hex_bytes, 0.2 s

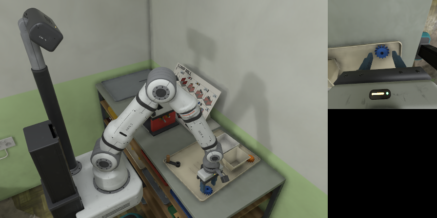R 198 975 721, 0 100 0, -82 0 -58, 57. Base. Camera 1018, 0 60 80, 100 0 0

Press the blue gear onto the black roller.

7F97F78C880080080064C800800800
